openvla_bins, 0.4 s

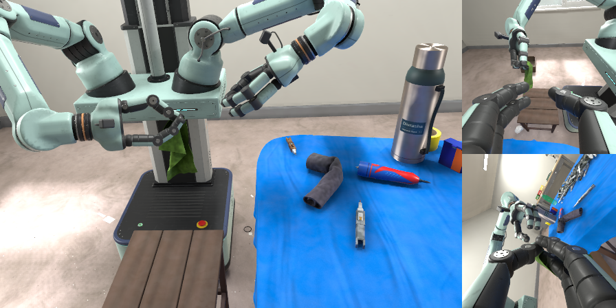R -127 -77 794, 96 -10 25, 8 99 12, 0, tips 0 -4 175, 15 3 177, -15 5 178. L 5 -127 826, -80 52 29, -3 -52 85, 34, tips 0 29 177, 15 -28 178, -15 -27 178. Camera 1277, -7 -85 -52

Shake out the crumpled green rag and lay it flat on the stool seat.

120 106 120 73 131 113 0 128 128 128 128 128 128 128 128 128 125 151 124 127 103 178 31 128 125 127 128 130 128 128 130 128
